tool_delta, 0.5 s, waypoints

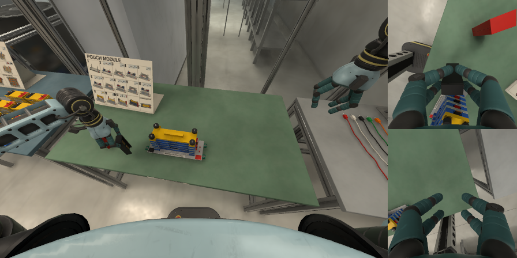R 441 307 323, 0 100 0, 85 0 -53, 33, tips 19 -25 131, 19 25 131, -19 25 131, -19 -24 131. L -341 480 279, 0 100 -1, -27 1 96, 2, tips 19 12 127, 19 -6 125, -19 -26 131, -19 26 131. Base. Head 0 54. Camera 620, 0 81 58, 100 0 0

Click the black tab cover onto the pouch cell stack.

R500500500500500500501t500500500i500500500m500500500r500500500 L429537498499500540498t499500500i500501500m500523492r500477492 B500500500 E503499
